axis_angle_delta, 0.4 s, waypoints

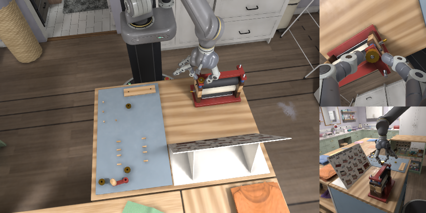R 483 238 203, 0 0 -100, -56 -83 0, 33, tips 0 -29 176, 30 118 163, 0 27 178, -30 118 163. Base. Camera 1158 -5 1055, -54 4 -84, 13 99 -4

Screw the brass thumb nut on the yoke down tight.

position: 0.1 0.0 0.0; rotation: 0.00 0.00 1.00 43.9; gripper: 3.4; thumb: 0.0 0.0 0.0; index: 0.0 0.6 -0.5; middle: 0.0 0.0 0.0; ring: 0.0 0.8 -0.6
base: 0.0 0.0 0.0
